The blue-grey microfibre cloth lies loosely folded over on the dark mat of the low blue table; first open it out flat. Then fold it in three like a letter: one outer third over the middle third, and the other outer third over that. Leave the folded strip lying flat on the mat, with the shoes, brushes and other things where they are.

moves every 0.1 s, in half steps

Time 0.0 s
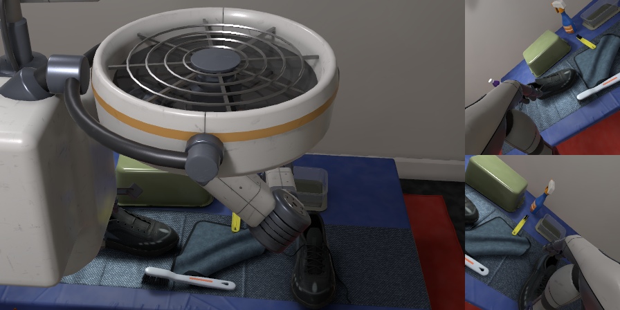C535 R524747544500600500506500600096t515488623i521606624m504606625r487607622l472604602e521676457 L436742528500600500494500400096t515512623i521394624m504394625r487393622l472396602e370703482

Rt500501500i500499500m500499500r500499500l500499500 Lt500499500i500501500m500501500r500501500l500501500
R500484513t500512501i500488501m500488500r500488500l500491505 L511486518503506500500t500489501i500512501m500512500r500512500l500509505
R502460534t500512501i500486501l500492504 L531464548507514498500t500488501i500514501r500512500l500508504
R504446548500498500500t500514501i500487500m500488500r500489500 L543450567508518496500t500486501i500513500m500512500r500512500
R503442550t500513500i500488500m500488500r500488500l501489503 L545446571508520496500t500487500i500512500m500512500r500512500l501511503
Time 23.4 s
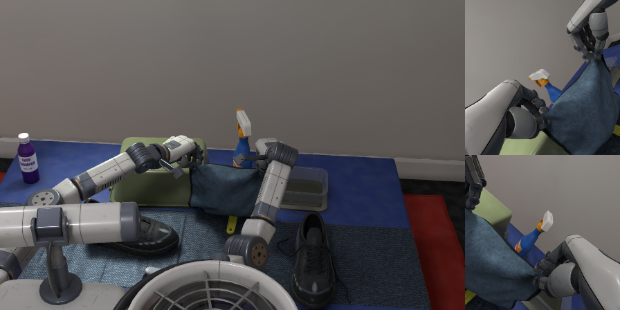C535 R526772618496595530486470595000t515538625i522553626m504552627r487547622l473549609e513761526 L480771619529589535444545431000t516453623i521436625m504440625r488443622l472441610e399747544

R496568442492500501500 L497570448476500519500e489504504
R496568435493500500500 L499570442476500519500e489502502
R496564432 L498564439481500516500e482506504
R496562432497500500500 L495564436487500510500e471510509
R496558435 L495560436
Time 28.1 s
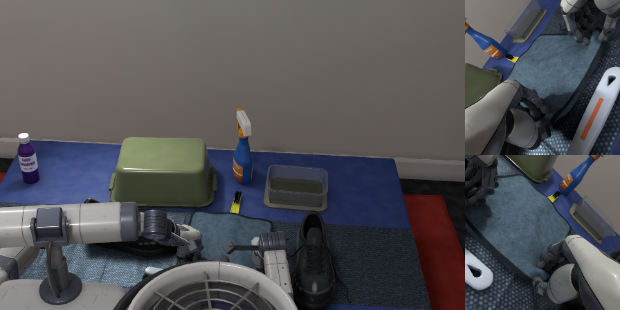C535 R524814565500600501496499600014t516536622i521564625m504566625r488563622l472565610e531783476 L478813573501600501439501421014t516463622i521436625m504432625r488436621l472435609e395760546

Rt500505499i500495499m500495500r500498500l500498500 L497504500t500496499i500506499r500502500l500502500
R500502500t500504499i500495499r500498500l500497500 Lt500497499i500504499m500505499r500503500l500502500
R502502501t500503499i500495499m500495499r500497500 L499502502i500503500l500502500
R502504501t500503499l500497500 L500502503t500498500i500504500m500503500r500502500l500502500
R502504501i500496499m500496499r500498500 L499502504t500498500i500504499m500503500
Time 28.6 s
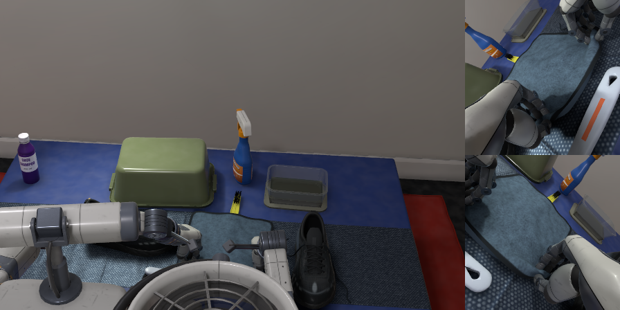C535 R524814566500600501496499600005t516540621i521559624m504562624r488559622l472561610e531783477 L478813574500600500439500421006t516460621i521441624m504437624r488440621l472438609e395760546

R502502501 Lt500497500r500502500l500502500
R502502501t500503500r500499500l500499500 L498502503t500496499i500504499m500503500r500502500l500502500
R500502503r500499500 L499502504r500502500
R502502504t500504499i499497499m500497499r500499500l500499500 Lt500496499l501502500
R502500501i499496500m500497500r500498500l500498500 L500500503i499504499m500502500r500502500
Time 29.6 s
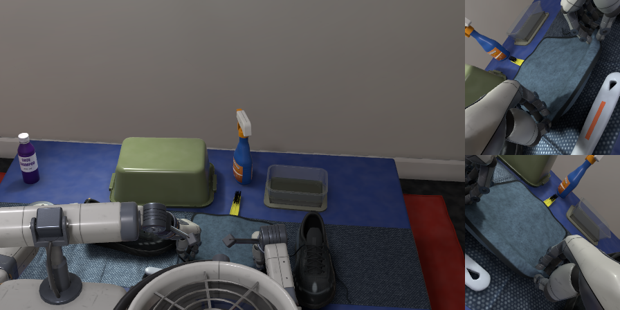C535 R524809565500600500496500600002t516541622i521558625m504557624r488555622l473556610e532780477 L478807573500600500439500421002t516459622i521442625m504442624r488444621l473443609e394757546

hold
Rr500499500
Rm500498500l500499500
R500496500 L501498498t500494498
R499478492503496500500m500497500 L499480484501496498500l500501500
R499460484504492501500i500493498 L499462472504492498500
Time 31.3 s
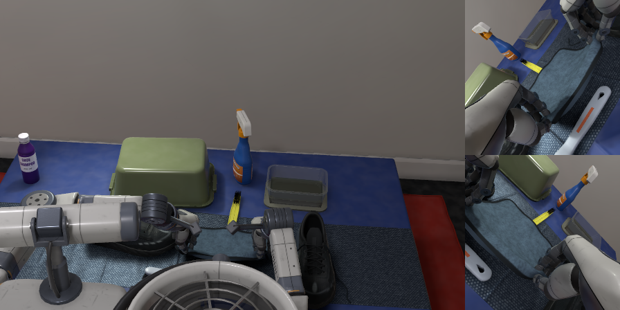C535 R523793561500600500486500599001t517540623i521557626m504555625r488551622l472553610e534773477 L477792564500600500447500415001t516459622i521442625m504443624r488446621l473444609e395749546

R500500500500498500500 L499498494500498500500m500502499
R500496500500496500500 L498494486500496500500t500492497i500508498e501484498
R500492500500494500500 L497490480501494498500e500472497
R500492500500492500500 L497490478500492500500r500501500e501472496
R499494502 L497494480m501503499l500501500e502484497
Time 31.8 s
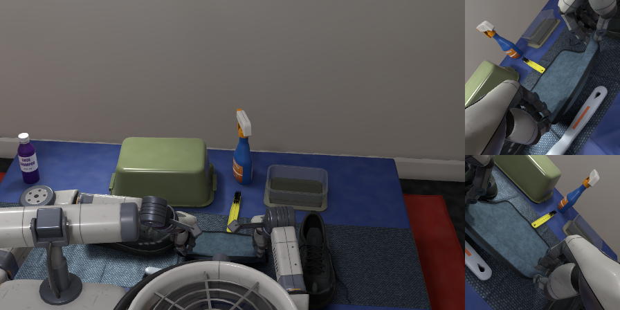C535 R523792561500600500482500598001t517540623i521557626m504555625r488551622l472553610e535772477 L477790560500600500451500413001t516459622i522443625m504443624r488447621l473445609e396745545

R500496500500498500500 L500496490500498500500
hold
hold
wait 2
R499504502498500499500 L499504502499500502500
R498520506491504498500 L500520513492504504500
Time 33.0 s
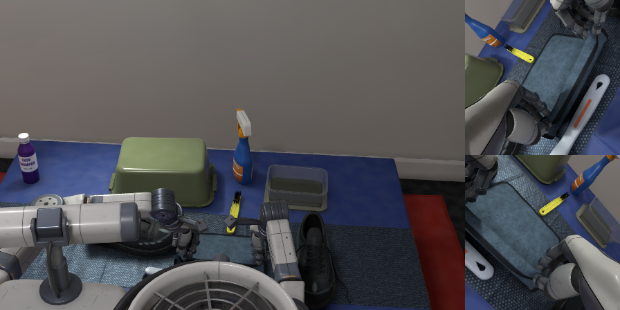C535 R523804565502598480488520597001t517540623i521557625m504554625r488551622l472553610e533772488 L477802567489598483447480418000t516459623i522443625m504444624r488448621l472446609e401751544

R501540526478500496500 L503538532487500508500
R500534520480500497500 L502536524494500505500
R499520512487500498500 L500522513i499508497r500501500
hold
hold
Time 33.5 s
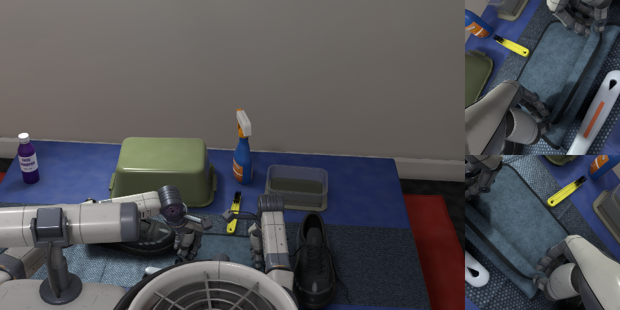C535 R523810569504594466488535593001t517540623i521556625m504554625r488551622l472553610e528776500 L477809572485596477448472420000t516459623i521443625m504444624r488448621l472446609e407755542

hold
R500498500504500501500t500508497i499495498m500500499r499502500l499502500 Lt500494497i499505498m499500500r500497501l499498500
R500498500506500502500t499495500i500506500m500510501r499511501l498511501 L500498503501500498500t499507500i500494500m500491501r500491501l498488501
R500498500507500500500t499480501i500518500m500521501r500522501l498522501 Lt499521501i500484500m500485501r500480501l499479501
R500498500507500500500t499475501r500524500l500523500 L500498500503500500500t499526502i500483501m500481501r500479500l501477500
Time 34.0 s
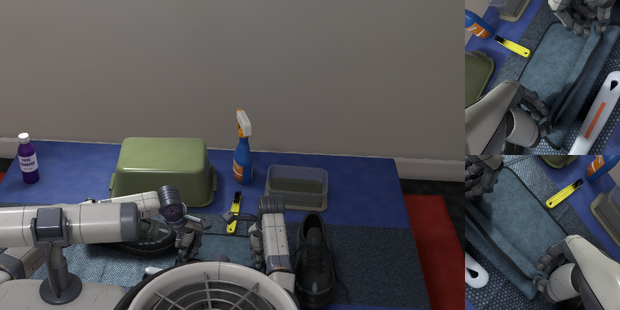C535 R523810569504595469488531594015t516534623i521563625m504565625r487562623l470564611e529776498 L477809573486596477447473419015t515466623i521437625m504436625r488439623l471434611e406755542

R500498500507500500500i500516500m500513500r501516499l502517499 Li500484500m500486500
R500498500506500502500m500507500r500509499l502509499 L499498502501500498500m500491500r500491499l501492499
R500498500506500502500t500497500r500504499l501504499 L499498502501500498500r500494499
R502494501507500500500 L500496503504500498500
R503480510514500501500 L502480511510500493500
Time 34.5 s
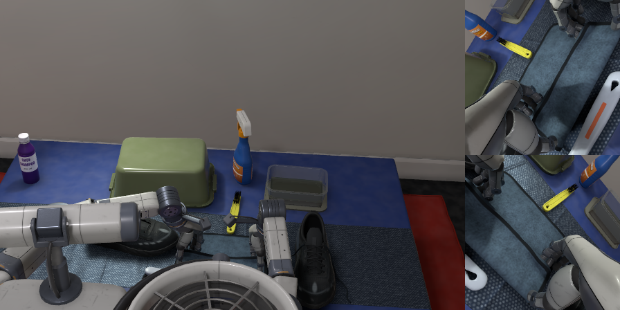C535 R523809569503597476488524596049t515514624i521579625m504579626r487580622l472582609e530776494 L477808573487597480447476419050t514486624i521421625m504421625r488420621l472418610e405755543

R503466520520500503500 L500466520516500489500
R503462527522500504500 L500462527518500489500e478476509
R504466535522502501500 L501466536518498489500
R506476552519506502500 L498476553516492489500
R507488568514510501500 L497488568513490492500
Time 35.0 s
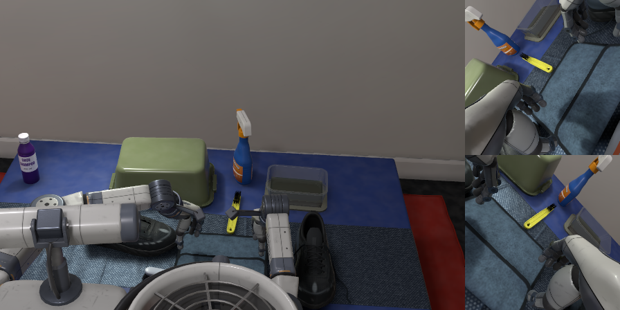C535 R524801579501600495490505599050t515514624i521579625m504579626r487580621l472582609e530776496 L478799583497600496448495415051t514486624i521421625m504421625r488420621l472418610e400751544

R507506575509510502500 L499506574512492494500
R505518571506506502500 L503516570510494493500
R501516546503502500500 L501516546
L501506516504500498500
R502500501
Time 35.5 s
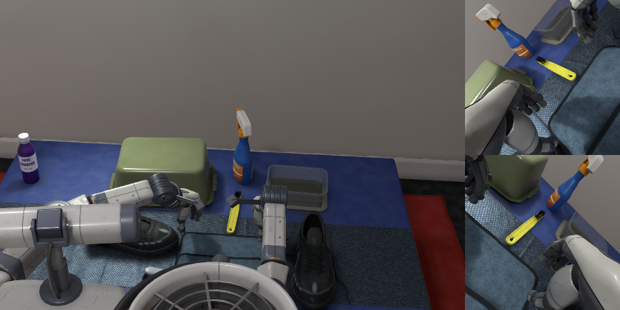C535 R525803593500600499494501600050t515514624i521579625m504579626r487580621l472582609e524778507 L478801597502600503452503413051t514486624i521421625m504421625r487420621l472418610e404754543

hold
R500504500t500506500i500494500m500495500r500494500l500494500 L501504498t501493500i500506500m500506500r500506500l500505500
R500518503i500490500r500490500l500490500 L502518501499500502500i500511500m500510500r500511500l500511500
R502532504i500495500m500495500r500495500l500495500 L503532502496500502500i500505500m500505500r500505500
R500540503500498500500t500504500i500495500m500495500r500495500l500495500 L505538504496500502500t500496500i500505500m500505500r500505500l500504500
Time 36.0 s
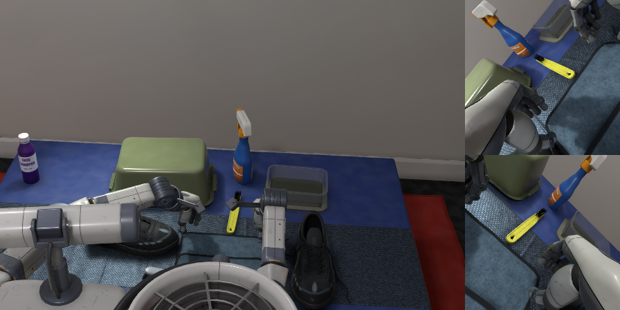C535 R526806594500600499494501600038t515520624i521572625m504574626r487572621l472574609e524779507 L478805597501600502452502412036t515480624i521429625m504428625r488428621l472427610e406756542

R500538503m500495500 L504538505496500502500t500496500l500501500
R500538503t500503500 L502536504t500499500i499500500m500501500
R502532501t500499500m500499500 L500532500t500495499i500502500m500502500
R500518500t500504499i500497499m500498499 L500518500t500499500i499500500m500501500
Rt500502500i499500500m500499500 L500506500t500496499i500503499r500506500l501506500
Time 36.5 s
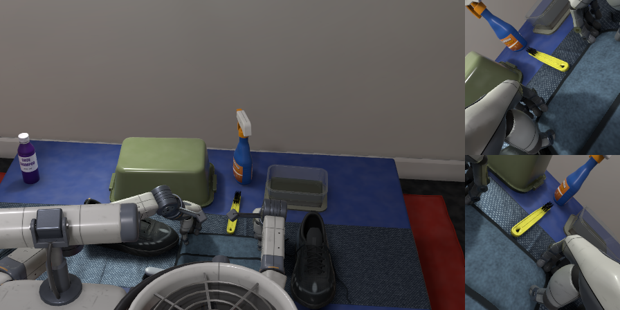C535 R526814594500600500494500600031t515522624i521568625m504569625r487569621l472571609e523782506 L479813598500600500452500412031t515477624i521431625m504431625r488430621l472428610e409760540

Rt500504500i500498500m500499500r500494500l500494500 Lt500491498i500505499m500502499
Rt500509498i500495499m500498499 Lt501490498m500503499
Rt501513497i500493498m500496499r500495500
Rt501513497i500493498m500496499r500497500l501498500 Lt501493499i500505499m500503500r500501500l500501500
R500504497 L500504497t500493499i500506499m500503500r500501500l500501500
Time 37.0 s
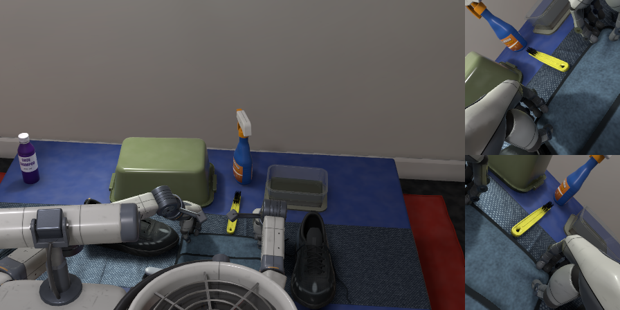C535 R526814594500600500494500600016t516533622i521563624m504566624r487563622l472565609e523782506 L479813598500600500452500412019t516467623i521433625m504433625r488436621l473434610e409761540

R501502496t500505500i500496500m500497500r500498500l500498500 L498502496t500493498i500507498m500504499r500502500l500502500
Rt500503500m500497500l500498500 L498502496t500494498i500506499m500504499r500503500l500503500
R501502496t500504500i500496500m500496500r500498500l500497500 L499502494i500505499m500504499
R501502496t500504499i499495499m500495500r500497500l500497500 Lm500503500r500502500
R501502496t500504499i499494499r500496500l500497500 L500502497t500498500m500503500l500502500
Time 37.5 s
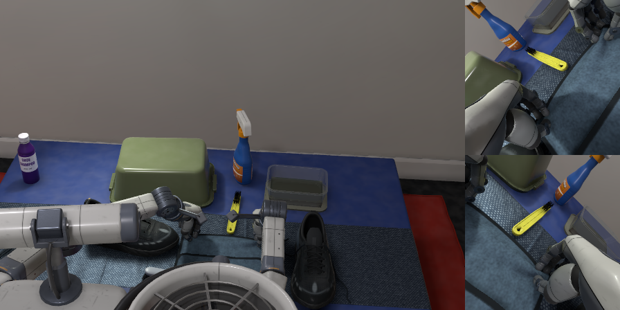C535 R525814594500600500493500600008t516538622i521560624m504562624r487560622l472562609e523782505 L479813597500600500452500412006t516459620i521441623m504437624r488440621l473438610e408761541

R501502496t500504499m500496500l500497500 L498502496i500503500m500503500r500502500
R501502496t500504499i500494499m500497499r500497500l500497500
R501502496t500504499m500497499 L500502497t500498500i500503500m500504499r500502500l500502500
R501502496t500504499i500494498m500497499r500498500l500498500 L498502496t500498500r500502500
R501502496t500504499m500497500r500498500 L498502496t500498500i500502500m500504499l500502500
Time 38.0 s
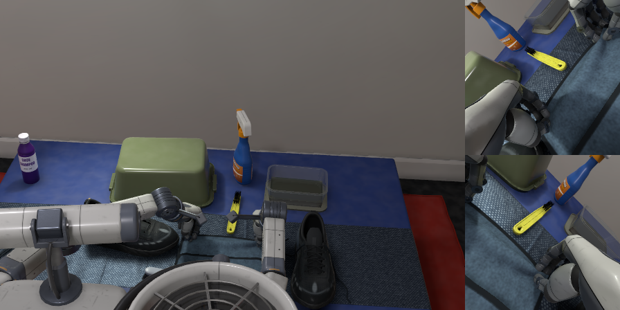C535 R525814593500600500494500600002t517541621i521558625m504558624r487556622l472558609e524782504 L479813596500600500452500412001t516457621i521443624m504439624r488442622l473440610e407760541

R499498494t500504499i500493498l500498500 L499498494t500498499i500503499m500504499r500502500l500502500
R499486492 L500486493t500498499e495484504
R499474492t500505498m500498499r500499500 L500474493m500503500r500502500l500502500
R499468492t500506498i499493498m500497499r500498500l500499500 L499468492t500498500
R500474493 L499474492i499502500
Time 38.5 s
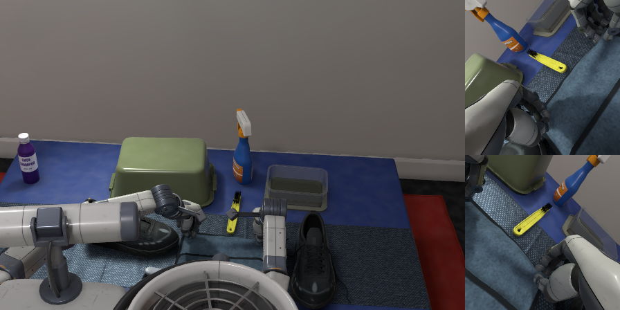C535 R525810590500600500494500600001t517540622i521557625m504556624r487553622l472555609e525780503 L478809594500600500452500412000t516456620i521445623m504443624r488445622l472443610e405757542

R500484497 L500486497t499506504i500499502m500502501r500505500l500506500
Rt500507498i500493498l501499500 Lt499505504i500500502r500504500l500505500
Lt499503503i500502501m500503501l500502499
Rr500499500l500499500 L501500498t500497500i500505500m500504500
Rt500508498i500492498m500498500l500499500 Lt500498500i500503500m501500500l500499500
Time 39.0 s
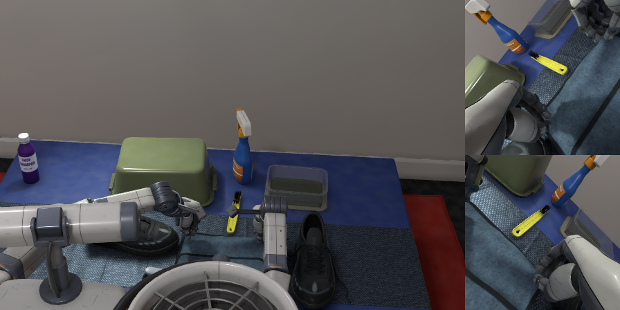C535 R525808590500600500494500600001t517540622i521557625m504555624r487552622l473554609e525780503 L478807594500600500452500412000t515460625i521445626m504446625r488449622l472448609e405756543

Ri500492497 L500500500t501493498i500504499m500501500
Rm500497499r500499500l500499500 L500500500t501488496i500506497m500502499
Rt500509497i499491497m501496499r500498500l500498500 Lt502486495i499507497m500504499
L500502503t501496498i499501499m500498500r500495501l500495500
L501506506t501511500i500491500m500490500r500486501l499489501
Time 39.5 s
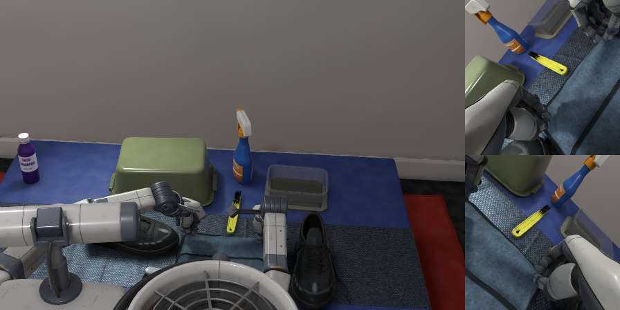C535 R525808590500600500494500600000t517540623i521556626m504554625r487550622l472552609e525780503 L478807594500600500452500412000t515455623i521446625m504448625r488448622l472446609e405756543

Rt500510497 L502506507500498500500t501518501i500487500m500484501r500482501l500483500
Ri499491497 L504506505t500520501i500485500m500488500r500489499l500489500
Rl500499500 L502506507i500489500m500490500r500492499l501493499
Rt500511496m500496498r500499500 L502506507m500495500l501495499
Ri500490496 L502506507500498500500i500498500
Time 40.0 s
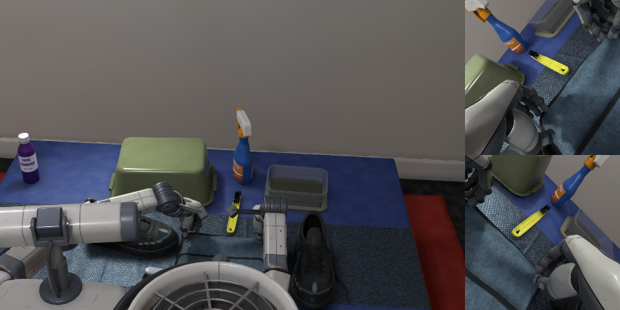C535 R525808590500600500494500600000t516540623i521556626m504554625r487549622l472551609e525780503 L479809596500600500452500412032t515476624i521429625m504430625r487429622l472429609e407757541

L501508506
L500512503
Ri499490497 L502518501
L502520501
L500520500
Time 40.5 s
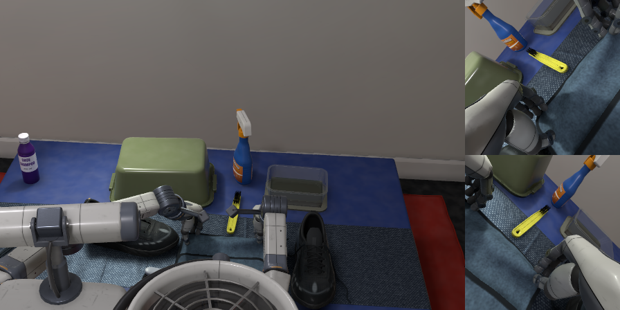C535 R525808590500600500494500600000t517540623i521555626m504554625r487549622l472551609e525780503 L479812597500600500453500412033t515477624i521429625m504429625r487429622l473427609e409759540

Rr500499500l500499500
L498508499
hold
hold
L498506499t500495500i500504500m500505500r500505500l500505500
hold
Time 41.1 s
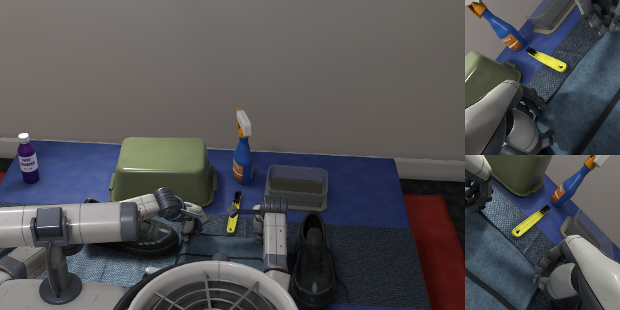C535 R525808590500600500494500600000t517540623i521555626m504554625r487548622l472550609e525780503 L480813597500600500453500412032t515477624i521430625m504431625r487431622l473429609e409760540

L498506496i500504500m500505500r500505500l500505500
Lt500495500i500505500m500506500r500505500l500505500
Lt501495500i500505500r500505500l500505500
L498506496t500494500i500506500m500506499r500505500l500504500
Lt500493500i500506500m500501499r500505500l500504500
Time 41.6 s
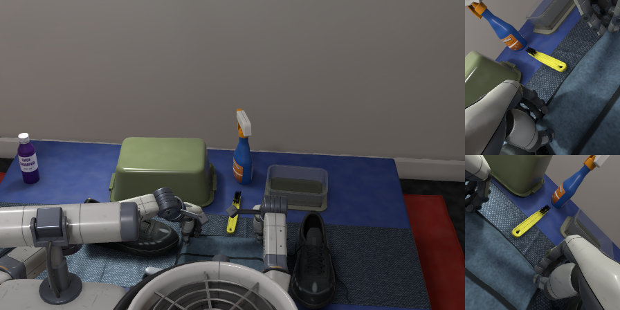C535 R525808590500600500494500600000t517540623i521555626m504554625r487548622l472550609e525780503 L479813596500600500453500412023t514473625i521435626m504435626r487439622l473437609e408760541

L498506496t500493499i500506499r500505500l500504500
L498506496t501495499i500507499r500505500l500504500
Lt501498499i500507499r500505500l500504500
L500506497i500506500r500505500l500504500
Li500506500r500506500l500504500
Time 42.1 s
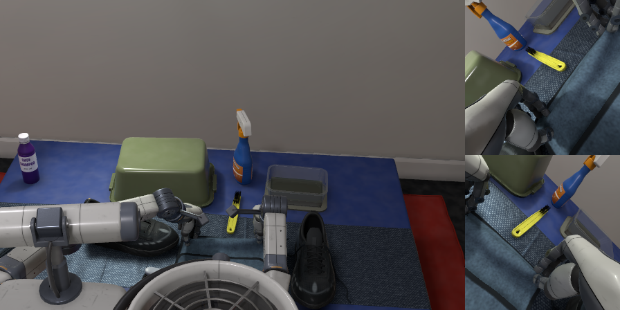C535 R525808590500600500494500600000t517540623i521555626m504554625r487548622l472550609e525780503 L479813596500600500453500412020t514472624i521441626m504434625r487447622l472443609e408760541

Lr500506500l500504500
L499504494t501492499i500506498m500502500r500497500l500499500
L499504494t502485496i500509496m500504499
L500502497t502481494i499511495m500506498l500498500
L498496499r500499500
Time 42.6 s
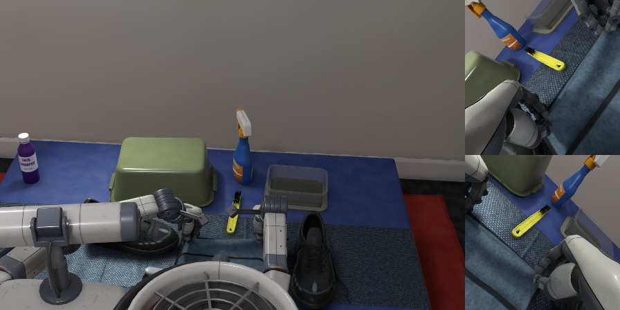C535 R525808590500600500494500600000t517540623i521555626m504554625r487548622l472550609e525780503 L479813595500600500453500412005t515462622i521446625m504439624r487445622l472443609e407760541

L498486496t501488496l500501500
L499474492
L500466490i500509497r500501500
L499476494m500501500
L500492497t502488496
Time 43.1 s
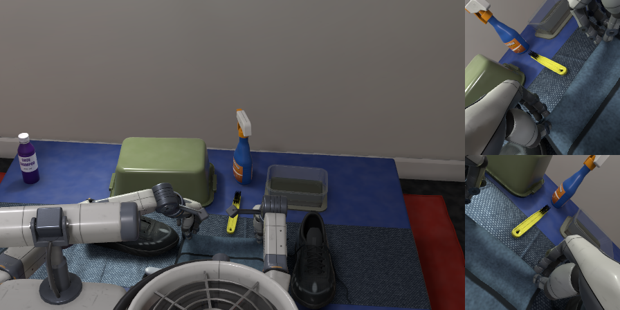C535 R525808590500600500494500600000t517540623i521555626m504554625r487548622l472550609e525780503 L479807593500600500453500412004t515462623i521445625m504441623r487446622l472444609e405757542

Li499510497r500501500l500501500
Lm500501500
R501498496 L500498497r500501500l500501500
R500488477509500502500 L497488480508500496500t502487496i499511496m500502500r500501500l500501500
R498478456517500500500 L494476461515500494500
R498478446520500500500 L493478450516500492500r500501500l501501500
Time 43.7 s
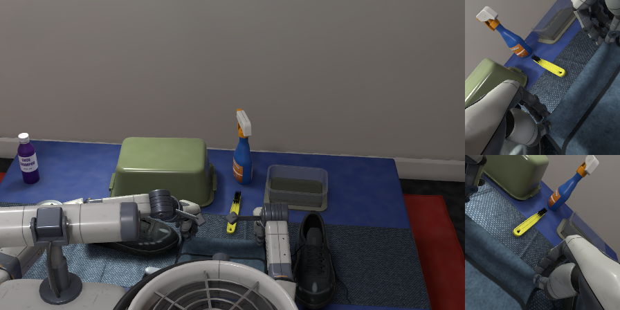C535 R525805584500600509494492599000t517540623i521555626m504554625r487548622l472550609e529779495 L478803588503600508454508412002t515461623i520445626m504442624r487448622l472446609e400755545

R495484446522500501500 L491486448517500490500t502486495i500512496m500502500r500502500l501502500
R495496454520500503500e518488419 L492496457517500490500e467510508
R493508462518498503500e502512434 L496508462516502492500i500513496e476524505
R496518465516498502500e489534442 L498518466516502492500t502486495m500502499l500501500e483534500
R499526467519500502500e476548442 L497526470517500490500i498513495r500501500e486546499
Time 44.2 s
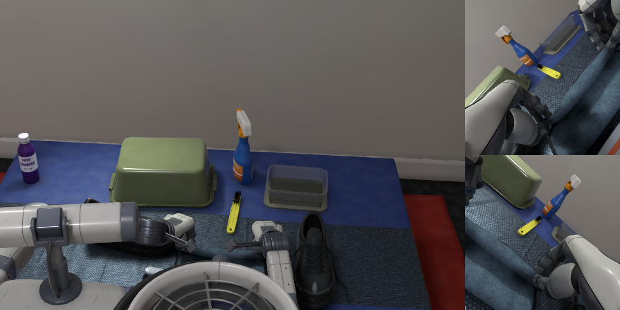C535 R524805573498596528493472596000t517540623i521555626m504554625r487548622l472550609e532780474 L477804578513596525455528415001t515460623i522446627m504444624r487450622l473448609e391759547

R502528474519502502500 L498526476516500492500i498513495l500501500e488548496
R502516487510502500500 L500516487509500494500
Lt502486495i499514495
hold
hold
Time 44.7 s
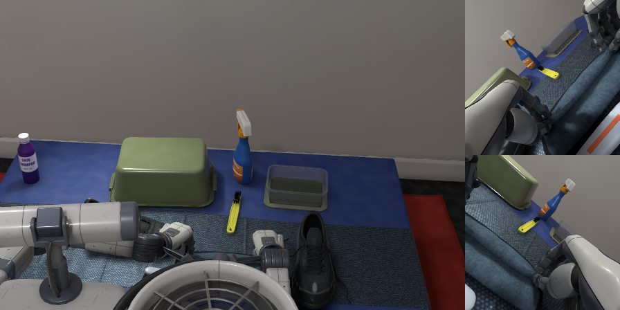C535 R524808571498594534494466594000t517540623i521555626m504554625r487548622l472550609e528787467 L477807576516594531457535417000t515460623i522446627m504444624r487450622l473449609e389766546

R500500500497500500500t500510497i499491497m500497499r500501500l500501500 L501498498496500502500t501487495i498512495l499499501
R500498500496500499500t499499499i500501499m500506500r500509501l498509502 L501498498495500504500t501499499i498501499m500493502r499491501l498491502e501506498
R500498500493500500500t499482501i500511499m500518501r498526502l498522502 L500496500495500504500t500516501i499484500m500486502r500481501l498481502
R498498499493500500500t499474501i500523499m500523500r499527500l501529500 L500498500495500504500t500526501i499479500m500482501r500472500l500474500
R500498500493500500500t499476501m500516500r501519499 L500498500493500502500t500525501i500474499m500487500l501482499
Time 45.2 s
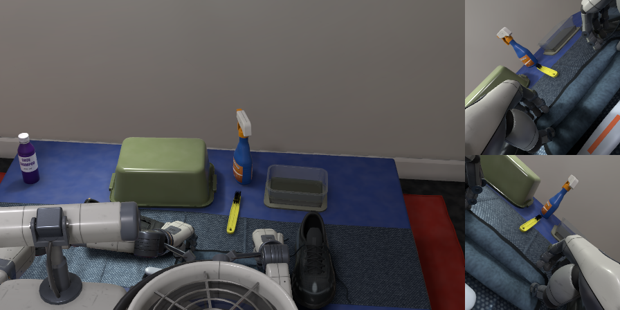C535 R524808571498595530494470595028t516526624i521566626m504570626r486570623l470571611e529785468 L477807575514595527456530416027t515474624i521433627m504431625r487432623l470430611e390766546

R500498500493500500500t499487500i500514500m500510500r502509499 L500498500493500502500t500514500i500487499m500489500
R500498500493500500500t500496500m500505500r501506499l501505499 L500498500495500504500t500505500i500495499r500495499l501494499
R498496499493500500500t500499500 L501496498494500505500
R499482492488500499500 L500482493491500506500l501497499
R498466483486500499500 L500466483485500506500
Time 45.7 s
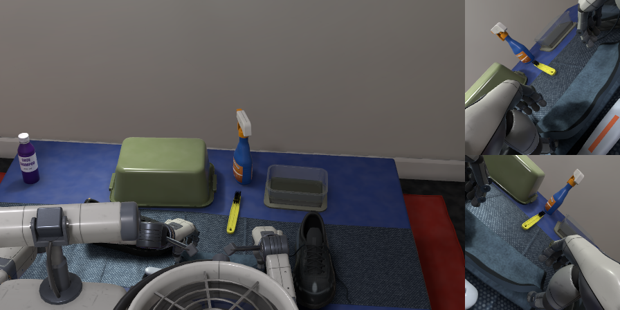C535 R524805569499598520494480598052t515513624i521580625m504581625r488581621l473583610e532780471 L477804574510598518454521413053t515487624i521420626m504420625r487419622l472417609e391764546

R497458480483500500500 L500458480484500508500
R498460483483498500500 L499458484486500509500e514458501
R497450490483498500500 L500450490487500508500t500499500e510436503
R498442499486500499500e513454512 L501442498485500506500e510424497
R500440503487500498500e514378511 L502440504488500506500e509426492
